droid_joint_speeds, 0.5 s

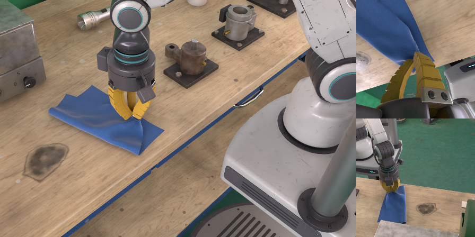R joints -45 28 111 41 54, 337 277 41, 0 0 -100, -16 -99 0, 1. Torso joints 461. Camera -117 680 635, 45 -55 -71, -73 -68 7

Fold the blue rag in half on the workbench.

[-0.04, -0.02, 0.09, -0.06, 0.68, 0.99, 0.000]
